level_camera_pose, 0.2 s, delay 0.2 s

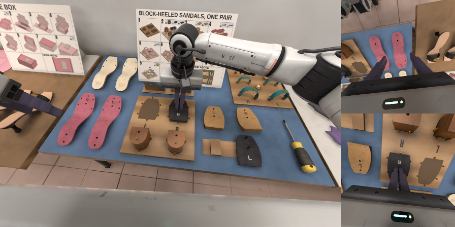R 34 422 333, 0 100 0, -99 0 11, 5. L -385 318 233, 3 96 27, -99 0 11, 85. Head 3 55. Camera 466, 0 82 58, 100 0 0
R509606333500600500401500511005 L404579308503596527401500511085 E500500

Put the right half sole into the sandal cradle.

R509608333500600500401500511004
